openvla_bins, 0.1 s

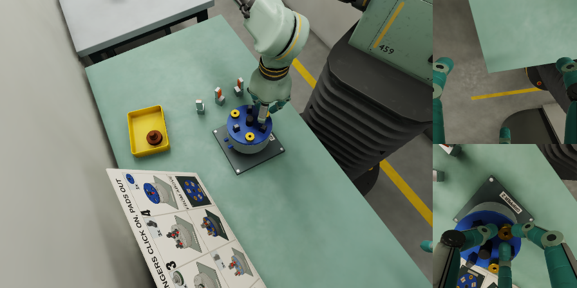R 125 -86 646, 6 43 90, 66 66 -36, 22, tips 0 -20 146, 16 9 147, -16 9 146. L 414 220 391, 6 43 90, -73 -60 34, 142, tips 0 82 147, 71 -41 147, -71 -41 147. Base. Camera 689, -6 -43 -90

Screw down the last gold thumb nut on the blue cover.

128 128 128 126 111 91 46 128 128 128 128 128 128 128 128 128 128 128 128 128 128 128 255 128 128 128 128 128 128 128 128 128 128 128 128
